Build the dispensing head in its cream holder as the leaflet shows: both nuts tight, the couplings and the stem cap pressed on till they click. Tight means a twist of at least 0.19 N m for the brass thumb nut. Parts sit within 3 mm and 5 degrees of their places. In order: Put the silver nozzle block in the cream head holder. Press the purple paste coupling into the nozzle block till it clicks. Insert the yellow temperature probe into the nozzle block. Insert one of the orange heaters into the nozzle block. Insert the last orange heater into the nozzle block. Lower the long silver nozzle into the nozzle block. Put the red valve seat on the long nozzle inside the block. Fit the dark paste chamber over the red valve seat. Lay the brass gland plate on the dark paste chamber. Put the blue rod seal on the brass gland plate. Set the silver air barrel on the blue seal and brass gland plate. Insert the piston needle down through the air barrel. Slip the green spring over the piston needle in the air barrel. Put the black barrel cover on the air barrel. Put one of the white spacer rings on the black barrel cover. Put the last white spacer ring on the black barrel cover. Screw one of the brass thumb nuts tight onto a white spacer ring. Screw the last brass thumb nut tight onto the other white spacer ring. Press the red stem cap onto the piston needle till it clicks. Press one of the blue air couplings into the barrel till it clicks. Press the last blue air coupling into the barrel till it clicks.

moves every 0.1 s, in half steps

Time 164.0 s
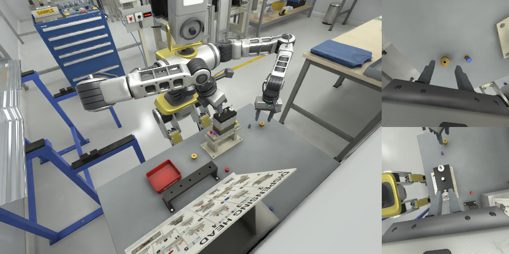C547 R521617382535591524557500418017e431571352 L583666415500600500402500518049e612599480

R511502507
R511504509
R509504508
R506504505
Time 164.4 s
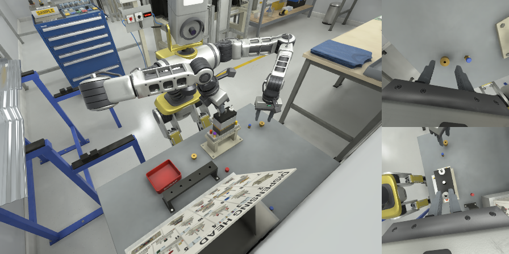C547 R523618384535591524557500418017e434571352 L583666415500600500402500518049e612599480

R503504501
R500504500
R500506500
R500510500
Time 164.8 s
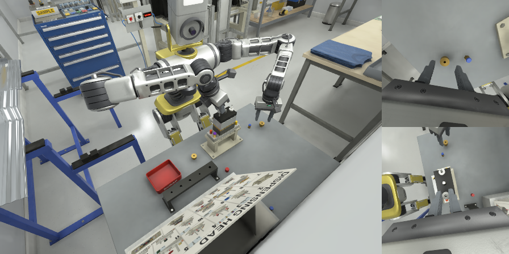C547 R523619384535591524557500418017e434571352 L583666415500600500402500518049e612599480

R500512500
R499512498
R499512498
hold
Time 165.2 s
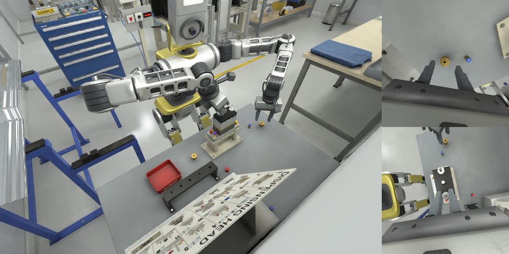C547 R523621384535591524557500418017e434572352 L583666415500600500402500518049e612599480

hold
hold
R501510502
R501520502
R501522502
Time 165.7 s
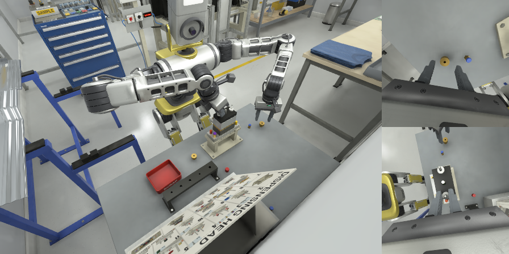C547 R523623384535591524557500418017e435573351 L583666415500600500402500518049e612599480

R500516500
hold
R500502500
hold
hold
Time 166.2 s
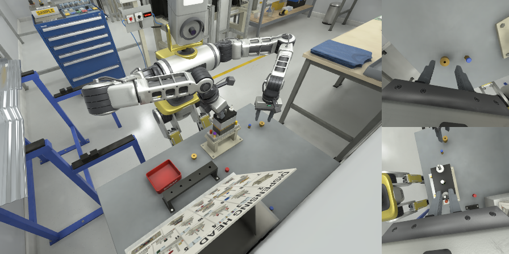C547 R523625384535591524557500418017e435573351 L583666415500600500402500518049e612599480

R500500500500500500511
hold
hold
hold
R496492499501502502500
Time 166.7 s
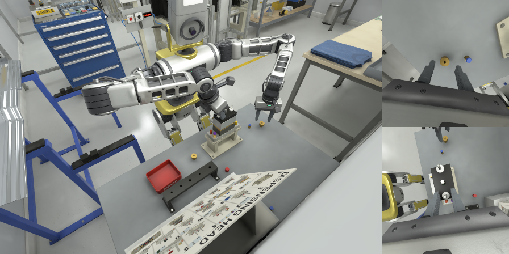C547 R523625384535591524557500418028e435573351 L583666415500600500402500518049e612599480

R490478495499506504500
R479484486494512508500
R463510476492520515500
R452532469492526519500e478488511
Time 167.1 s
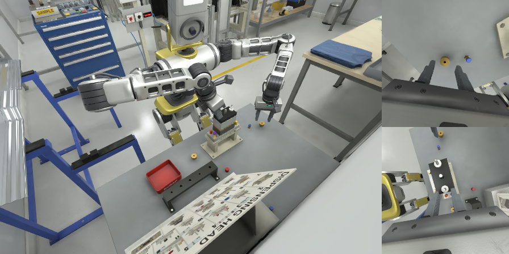C547 R519624381531593518549500413028e432572352 L583666415500600500402500518049e612599480

R447538466490528522500
R448538468490528522521
R446540469492528521500
R446544469495526523500
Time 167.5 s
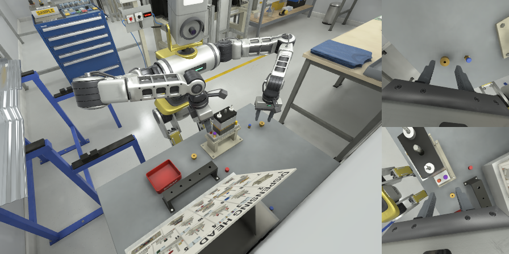C547 R509631375520598508532501405049e428571354 L583666415500600500402500518049e612599480

R446552469495526525500
R449566472495526523500
R457582476495524518500e503516491
R467594483496516514500e515520487
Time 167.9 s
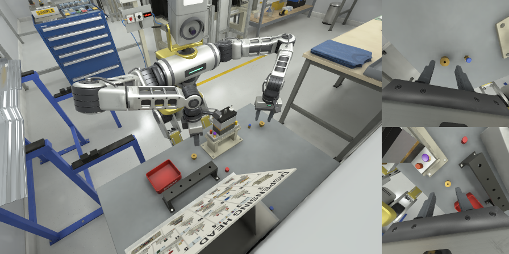C547 R497646368504600501511501401049e427574352 L583666415500600500402500518049e612599480

R482598491499508509500e523532480
R493588498e517548476
R499564498e510544480
R500538500
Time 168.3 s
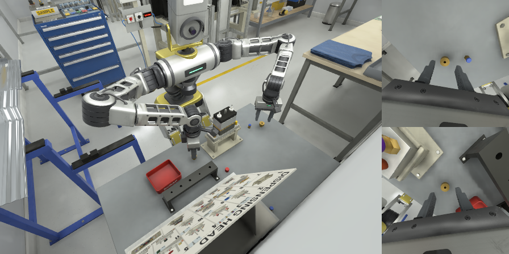C547 R495664367500600501508501400049e431582348 L583666415500600500402500518049e612599480

hold
hold
R500500500
hold
L499508498
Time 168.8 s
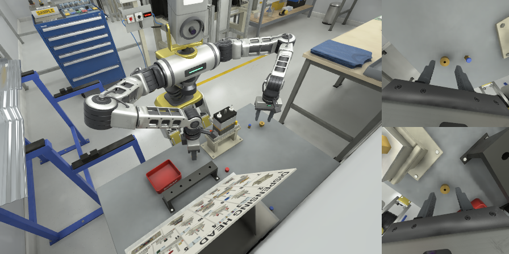C547 R495666367500600500508500400049e431583348 L583666415500600500402500518049e612599480

L501520496
L503530495
L501530497
L502520499
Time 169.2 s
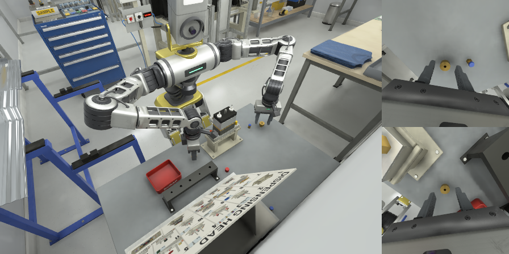C547 R495666367500600500508500400049e431583348 L583672414500600500402500518049e612601479

L500508500
hold
L500500500
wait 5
L503500501500500500460
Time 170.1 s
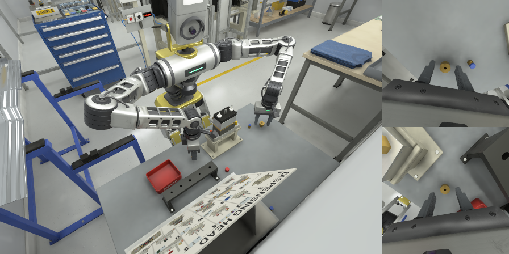C547 R495666367500600500508500400049e431583348 L583673414500600500402500518049e612601479

L503500501500500500460
L500500500500500500460
hold
hold
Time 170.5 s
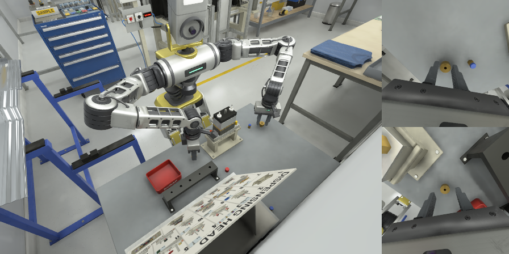C547 R495666367500600500508500400049e431583348 L584673414500600500402500518024e612601479

L500500500500500500469
hold
hold
L500486500
L497462499
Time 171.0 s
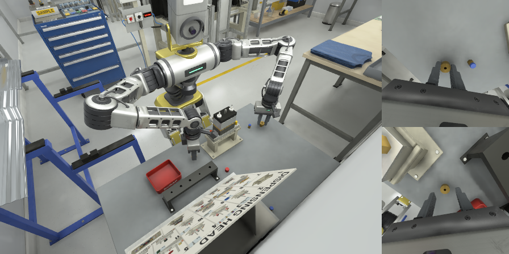C547 R495666367500600500508500400049e431583348 L584672414500600500402500518023e612601479

L491436497
L481416493e496460493
L471404488
L462404485
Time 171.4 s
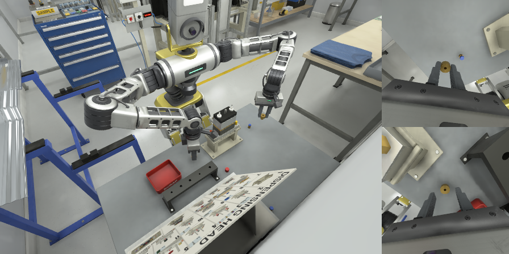C547 R495667367500600500508500400049e431584348 L580655413500600500402500518023e611594478

L457408482
L454410481
L453410479
L454410481
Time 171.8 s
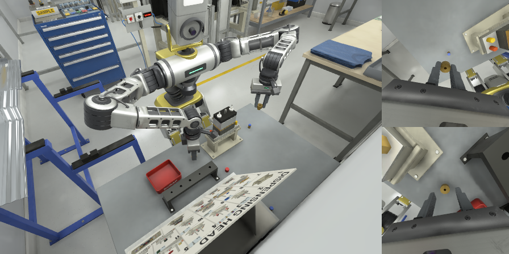C547 R495666367500600500508500400049e431584348 L570635409500600500402500518023e608585470

L450412480e475446460
L445418478
L435430473
L423446468
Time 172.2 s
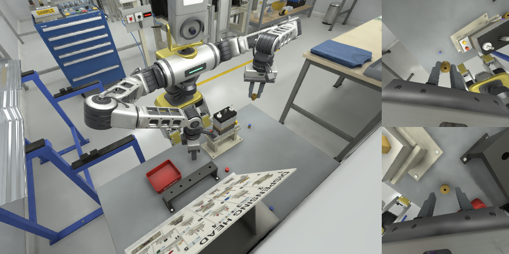C547 R495666367500600500508500400049e431583348 L559618404500600500402500518023e602574460

L413464465
L411482463
L421494469
L440500477e463482462
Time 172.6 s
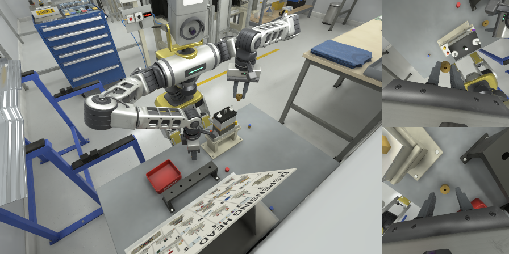C547 R495666367500600500508500400049e431583348 L541613396501600501402501518023e592568446

L466500486
L487500494
hold
L500500500
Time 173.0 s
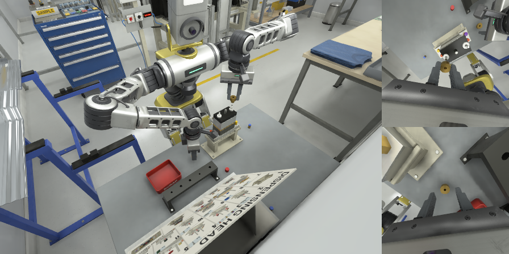C547 R495666367500600500508500400049e431583348 L536613394500600500402500518023e589566443

hold
L499502498
L498504492
L499506490
L500506494
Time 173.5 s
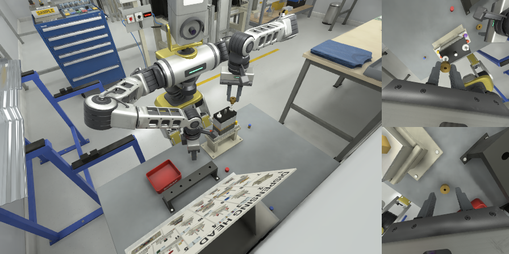C547 R495666367500600500508500400049e431583348 L536614393500600500402500518023e588567442

L499508498
L500510500
L500510500
L500510500
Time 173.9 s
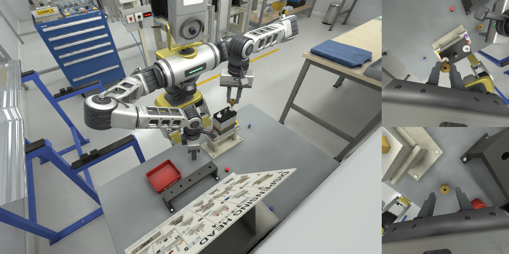C547 R495666367500600500508500400049e431583348 L536616393500600500402500518023e588567441

L500510500
L500510500
L500508500
hold
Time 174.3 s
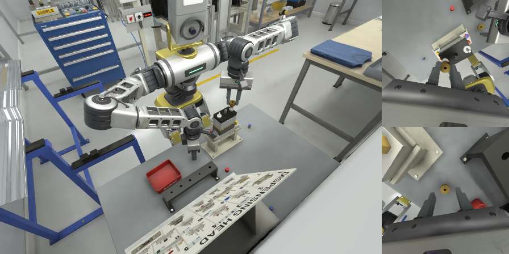C547 R495666367500600500508500400049e431583348 L536618393500600500402500518023e589568441

hold
hold
L500508500
L500516500500506500500
L500514500500542500500
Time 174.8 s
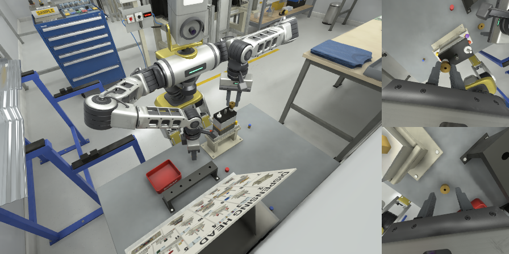C547 R495666367500600500508500400049e431583348 L536620393500600500403500523023e589569441

L500506500500580500500
L500502500500600500500
L500502500500604500500
L500502500500604500500e506522492
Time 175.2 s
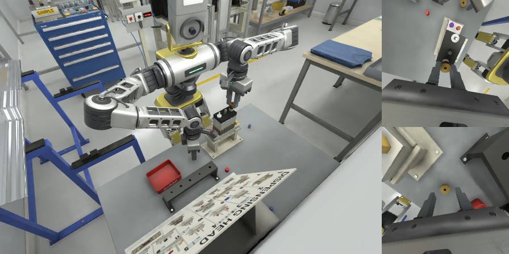C547 R495666367500600500508500400049e431583348 L536620393500600500442500581023e591575438

L502502499500604500500
L502502499500604500500
L502502499500604500500
L502502499500604500500e499516492
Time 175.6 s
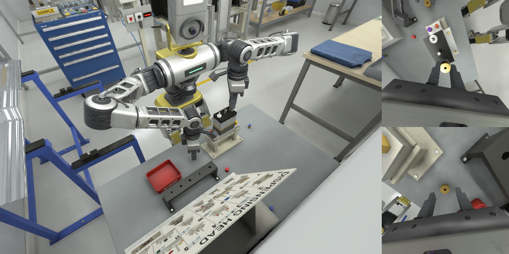C547 R495666367500600500508500400049e431583348 L536620393500600500515500599023e592580436

L502502499500602500500e498496501
L502502499500602500500
L502502499500604500500e500500500
L502502499500604500500e498496501
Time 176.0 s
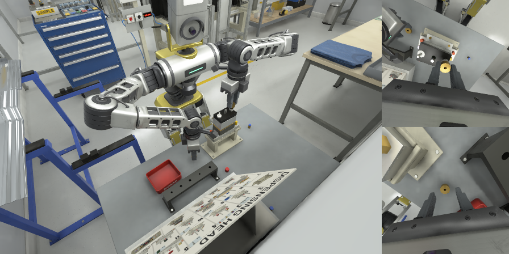C547 R495666367500600500508500400049e431583348 L536620393500600500579500562023e592580436

L501502497500602500500
L501502497500602500500e497498499
L501502497500602500500
L500502500499602498500e501508496
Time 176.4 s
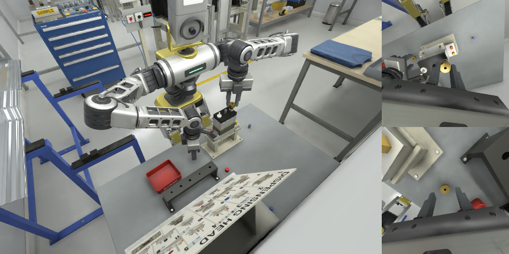C547 R495666367500600500508500400049e431583348 L536620393500600500600500491023e592580436

L499502498500604500500
L499502498500604500500
L499502498500596500500
L499502498500560500500
